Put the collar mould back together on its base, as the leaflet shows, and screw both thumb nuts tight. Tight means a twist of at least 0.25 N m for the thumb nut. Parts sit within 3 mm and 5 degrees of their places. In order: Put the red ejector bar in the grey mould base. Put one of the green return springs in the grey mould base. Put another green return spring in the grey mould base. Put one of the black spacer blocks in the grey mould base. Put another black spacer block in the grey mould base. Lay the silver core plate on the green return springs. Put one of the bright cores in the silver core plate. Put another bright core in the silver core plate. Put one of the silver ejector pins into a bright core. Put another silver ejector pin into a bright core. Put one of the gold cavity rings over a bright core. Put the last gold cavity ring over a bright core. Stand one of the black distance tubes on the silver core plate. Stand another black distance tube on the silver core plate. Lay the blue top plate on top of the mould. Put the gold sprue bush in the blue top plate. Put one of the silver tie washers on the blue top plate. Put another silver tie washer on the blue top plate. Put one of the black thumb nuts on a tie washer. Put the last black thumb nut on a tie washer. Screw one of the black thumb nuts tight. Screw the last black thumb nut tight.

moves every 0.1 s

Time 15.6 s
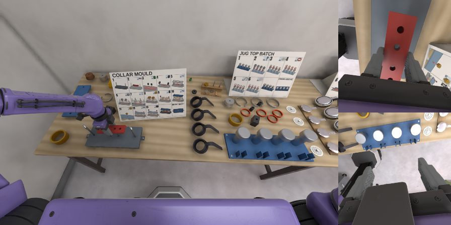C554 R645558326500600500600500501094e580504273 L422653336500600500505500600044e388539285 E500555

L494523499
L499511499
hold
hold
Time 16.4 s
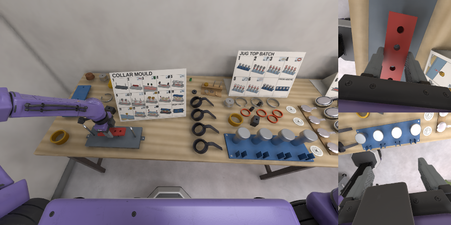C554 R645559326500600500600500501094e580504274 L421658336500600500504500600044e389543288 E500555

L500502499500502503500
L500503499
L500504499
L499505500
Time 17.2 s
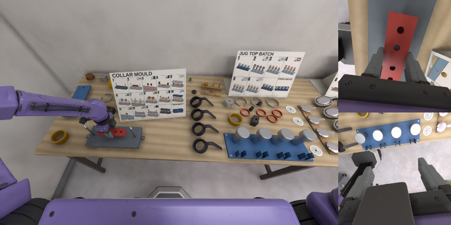C554 R645559326500600500600500501094e579504274 L421659336496600501506500600043e390542291 E500555

hold
hold
L500498500
hold
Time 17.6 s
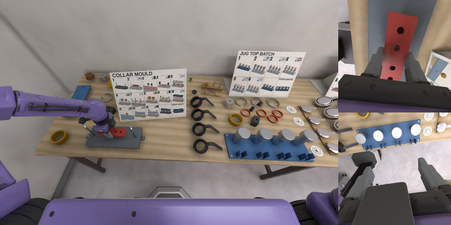C554 R645559326500600500600500501094e580504273 L421659336497600500505500600044e390542289 E500555

hold
L501497499
L500496500
hold
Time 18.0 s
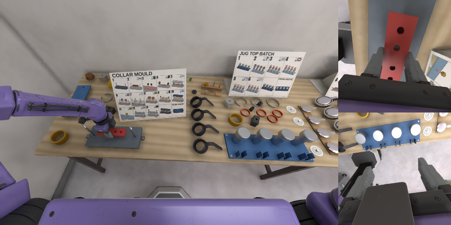C554 R645559326500600500600500501094e580504273 L421658335497600501505500600044e390541289 E500555

hold
hold
hold
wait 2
L499499499499499500500
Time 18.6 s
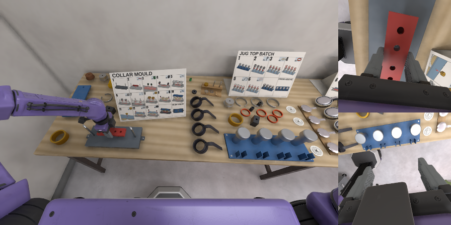C554 R645559326500600500600500501094e580504274 L421658336497600501505500600044e390541289 E500555

L499499499499498500500
L498500499500497500500
L499503500
L499505500
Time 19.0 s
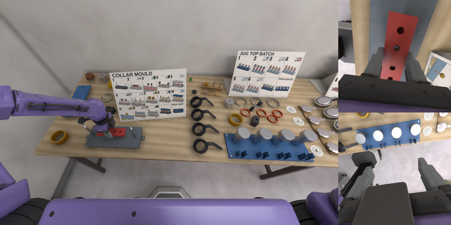C554 R645559326500600500600500501094e580504274 L421658335497600500503500600044e390541289 E500555

L500506500
L500505500
L500504500
L500504500
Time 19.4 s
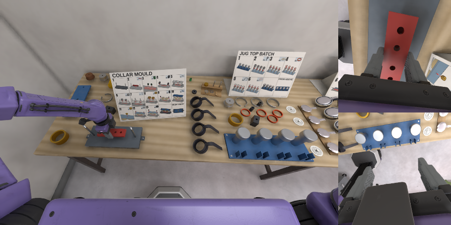C554 R645559326500600500600500501094e580504274 L421661335497600500503500600044e391542290 E500555

hold
hold
hold
L500505499
